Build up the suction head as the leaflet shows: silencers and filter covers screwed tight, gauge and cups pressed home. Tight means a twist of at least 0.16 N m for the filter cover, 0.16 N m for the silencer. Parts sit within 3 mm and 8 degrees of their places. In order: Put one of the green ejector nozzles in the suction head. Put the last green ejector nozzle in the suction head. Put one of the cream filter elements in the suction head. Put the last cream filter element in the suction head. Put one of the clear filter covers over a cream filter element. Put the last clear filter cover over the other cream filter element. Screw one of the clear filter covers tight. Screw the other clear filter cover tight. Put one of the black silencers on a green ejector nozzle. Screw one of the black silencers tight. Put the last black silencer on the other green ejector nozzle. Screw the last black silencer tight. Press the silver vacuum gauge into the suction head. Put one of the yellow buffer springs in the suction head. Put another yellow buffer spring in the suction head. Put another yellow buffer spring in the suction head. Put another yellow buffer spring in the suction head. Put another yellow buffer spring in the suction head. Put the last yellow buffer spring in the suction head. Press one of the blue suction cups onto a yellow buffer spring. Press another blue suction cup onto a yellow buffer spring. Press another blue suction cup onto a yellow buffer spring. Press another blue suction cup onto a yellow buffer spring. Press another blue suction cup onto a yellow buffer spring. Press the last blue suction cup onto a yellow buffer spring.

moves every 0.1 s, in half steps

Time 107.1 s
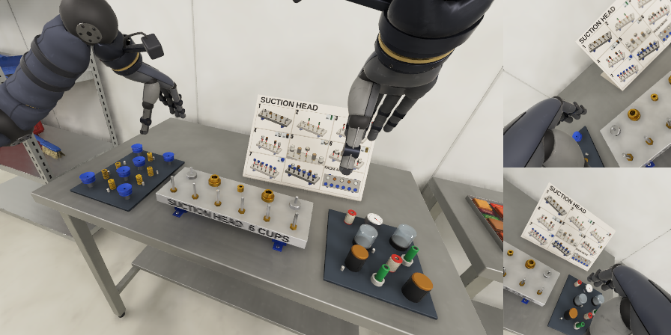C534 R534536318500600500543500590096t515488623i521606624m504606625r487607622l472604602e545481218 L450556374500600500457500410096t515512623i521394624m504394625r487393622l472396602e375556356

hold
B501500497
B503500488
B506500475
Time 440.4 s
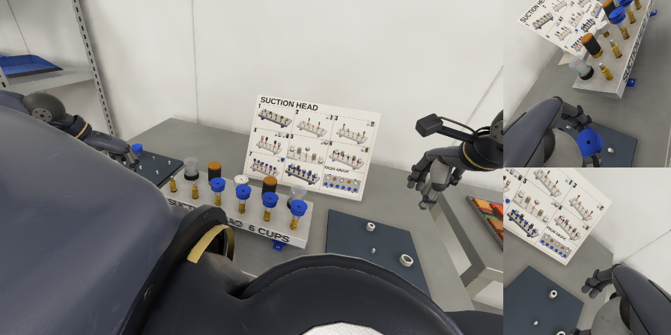C534 R593572340500600500533500594052t515513624i524580626m506580626r490540566l479539560e588536237 L413600378500600500415500448029t515477624i524433625m506432625r490458556l478458551e325539325

L541460495500482500500
L559456494500470500500
L570456490500464500500e534496567
L576460488500462500500e547490581
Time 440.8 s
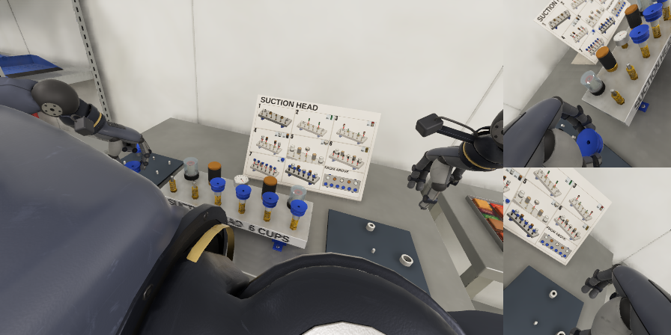C534 R593572340500600500533500594052t515513624i524580626m506580626r490540566l479539560e588536237 L426591377499600500428500430029t515477624i524433625m506432625r490457556l478458551e330539334

L578464487500460500500
L577468485500460500500
L579470485500462500500
L584474486500462500500
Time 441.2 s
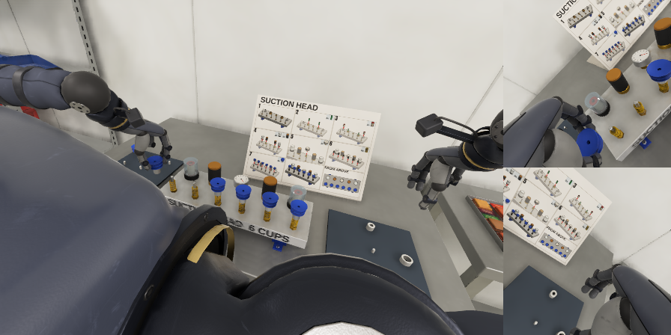C534 R593572340500600500533500594052t515513624i524580626m506580626r490540566l479539560e588536237 L443584373499600500451500413029t515477624i524433625m506432625r490457556l478458551e347538355

L586480487500462500500e623486588
L584486487500462500500e631480573
L580494487500464500500
L573502487500468500500
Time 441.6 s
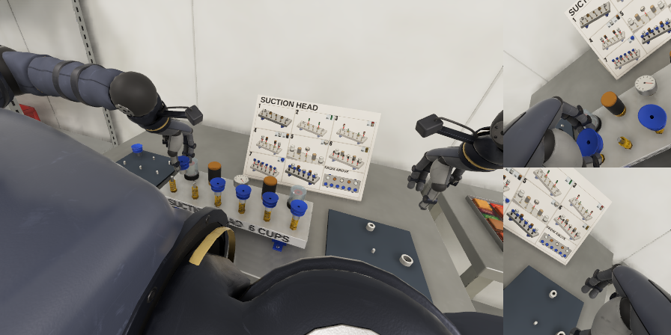C534 R593572340500600500533500594052t515513624i524580626m506580626r490540566l479539560e588536237 L461582371500600500477500403029t515477624i524433625m506432625r490457556l478458551e375535370

L549514490500478500500
L523526495
L506522498
L497512499
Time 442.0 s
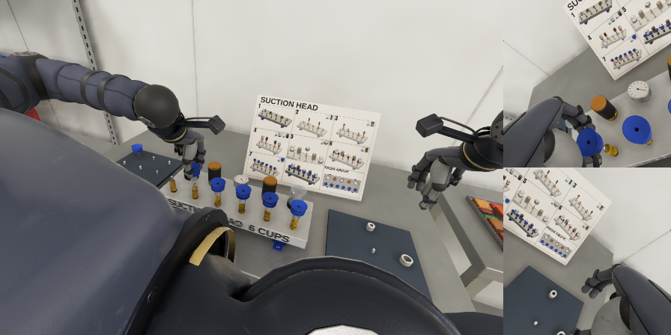C534 R593572340500600500533500594052t515513624i524580626m506580626r490540566l479539560e588536237 L466586370500600500484500401029t515477624i524433625m506432625r490457556l478458551e387537374

L497506499
L501504497
hold
hold
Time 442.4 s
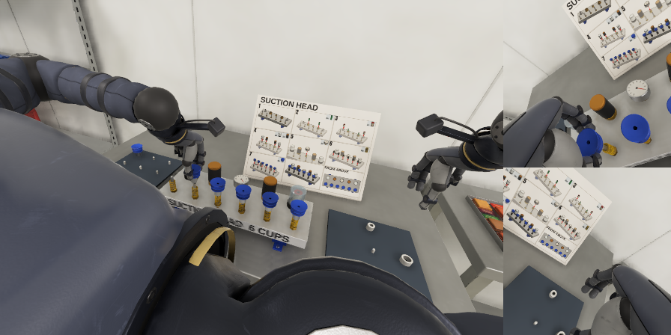C534 R593572340500600500533500594052t515513624i524580626m506580626r490540566l479539560e588536237 L467587369500600500484500401029t515477624i524433625m506432625r490457556l478458551e387538374

hold
hold
hold
L501502502496500499500
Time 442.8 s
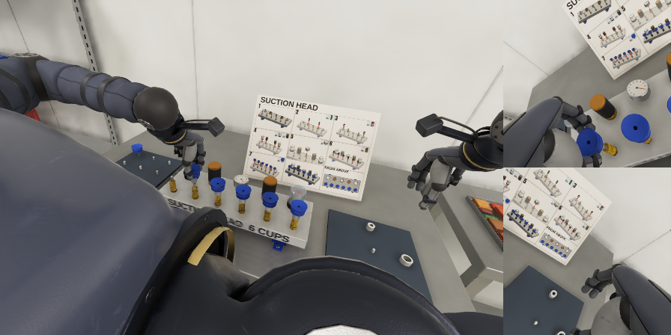C534 R593572340500600500533500594052t515513624i524580626m506580626r490540566l479539560e588536237 L466587369500600499483499401029t515477624i524433625m506432625r490457556l478458551e387538374

L501504504493500498500
L499506503495500497500
L498508501
L499508498
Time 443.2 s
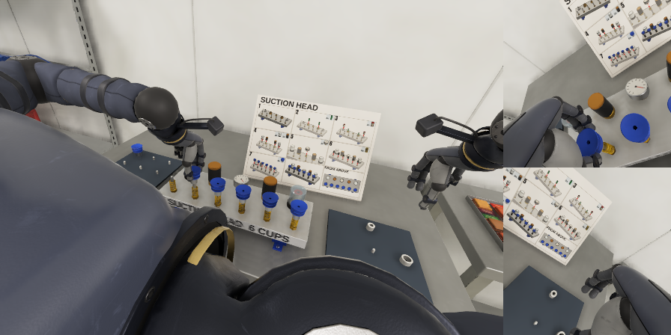C534 R593572340500600500533500594052t515513624i524580626m506580626r490540566l479539560e588536237 L466589370501600496483496401029t515477624i524433625m506432625r490457556l478458551e385539373

L500506500
L500508500
L500510500
hold
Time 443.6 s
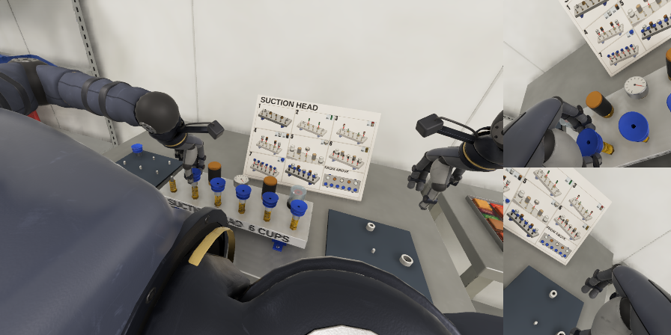C534 R593572340500600500533500594052t515513624i524580626m506580626r490540566l479539560e588536237 L466590370501600496484497401029t515477624i524433625m506432625r490457556l478458551e385540373

hold
hold
L500504500
L500508500
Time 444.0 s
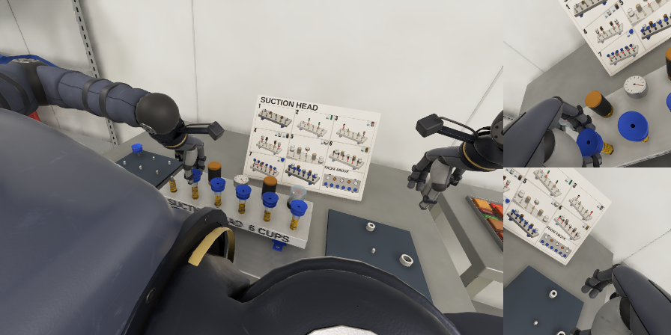C534 R593572340500600500533500594052t515513624i524580626m506580626r490540566l479539560e588536237 L466591370501600496483496401029t515477624i524433625m506432625r490457556l478458551e385540373

L498512501
L498514501
L500514500
L498514501
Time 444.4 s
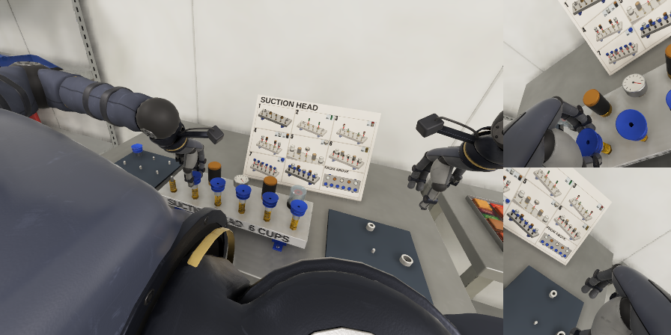C534 R593572340500600500533500594052t515513624i524580626m506580626r490540566l479539560e588536237 L467593370501600497483497401029t515477624i524434625m506432625r490457556l478458551e385542373

hold
L498510501
L500504500
L500498500
L500496500e504488501
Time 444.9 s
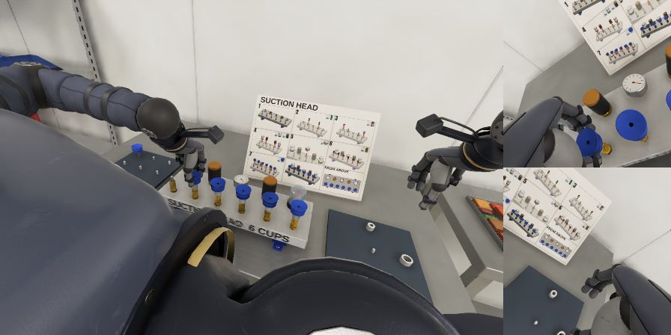C534 R593572340500600500533500594052t515513624i524580626m506580626r490540566l479539560e588536237 L467593370501600496484497401029t515477624i524434625m506433625r490457556l478458551e385542373

Re500498500 Le500490500
L500496500
hold
hold
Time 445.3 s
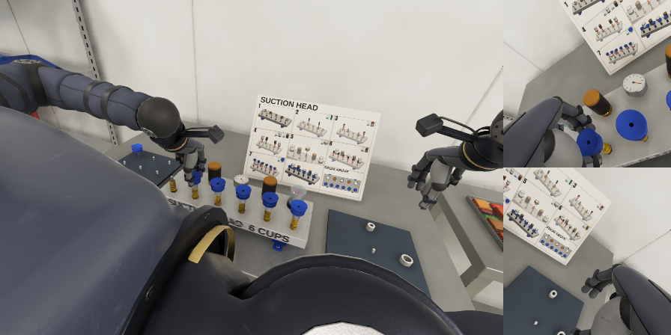C534 R593572340500600500533500594052t515513624i524580626m506580626r490540566l479539560e588536237 L467593370501600496484497401029t515477624i524434625m506432625r490457556l478458551e385540373

hold
Lt501484496i499507498m500506498
Lt500494499i500502499m500502499
Lt500501500i500499500m500499500
Lt500502500i500498500m500498500
Lt500503500i500497500m500497500
Lt500503500i500496500m500496500
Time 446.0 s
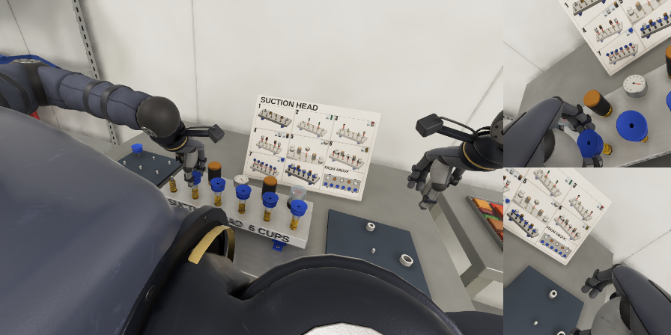C534 R593572340500600500533500594052t515513624i524580626m506580626r490540566l479539560e588536237 L467592370501600497483497401035t515480624i524431625m506430625r490457556l478458551e385540373

Lt500507500i500490500m500491500r500500503l500502504
Lt500505500r500501504l500501503
Lt500503500i499494500r500502507l501502506
Lr500501504l501500503
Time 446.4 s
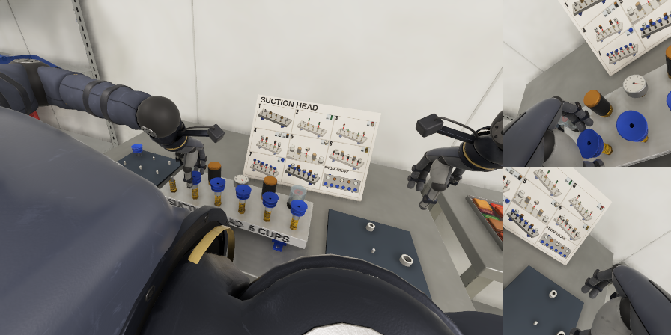C534 R593572340500600500533500594052t515513624i524580626m506580626r490540566l479539560e588536237 L467592370501600496483497401049t515486624i524422625m506421625r490459560l478460554e385540373

Lr500500504l500500503
L497502499t500499500r500500502l500500502
L497500499r500500502
L500484500r500500502
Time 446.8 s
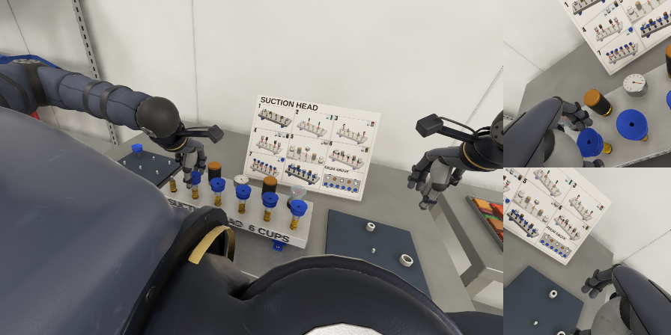C534 R593572340500600500533500594052t515513624i524580626m506580626r490540566l479539560e588536237 L466592370501600496483496401049t515485624i523421625m506421625r490459564l478460558e385540373

L497464503l500500501
L485454518r500501501
L467454534500502500500
L445470556500506500500l501501501
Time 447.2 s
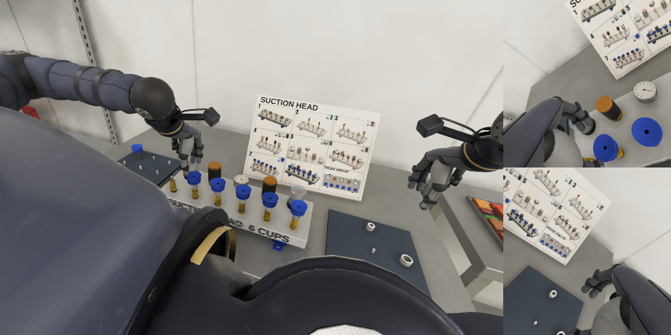C534 R593572340500600500533500594052t515513624i524580626m506580626r490540566l479539560e588536237 L463584373501600496483497402049t515485624i523421625m506421625r490460566l478460559e380536372

L429486572500510500500
L420500578500512500500e397500456
L420506578502512499500e409502452
L422508576503510501500e419508453
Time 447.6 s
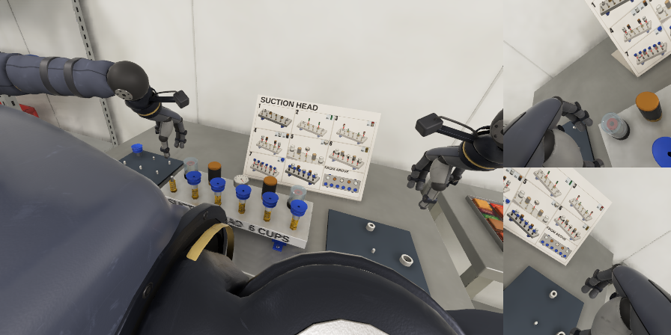C534 R592572340500600500533500594052t515513624i524580626m506580626r490540566l479539560e588536237 L449582388500600496476496403049t515485624i523421625m506421625r490460566l479461560e359536363

L423512575503510501500e433510455
L423516575502512499500e442508456
L423522575502512499500e452508461
L421526574502510499500e462506466
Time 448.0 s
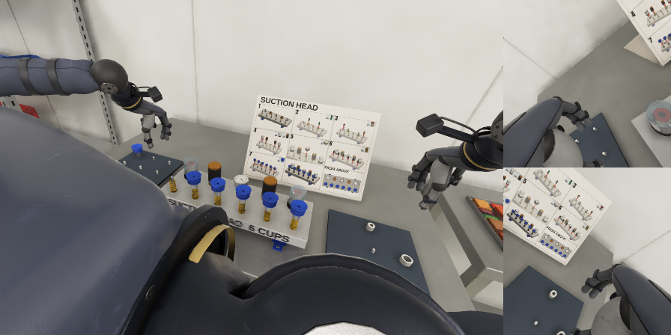C534 R593572340500600500533500594052t515513624i524580626m506580626r490540566l479539560e588536237 L430586406500600498467498406049t515485624i523421625m506421625r490460566l479461560e347538354

L421526574502510499500
L421526574504510499500
L423530573504510499500
L427534572502512499500
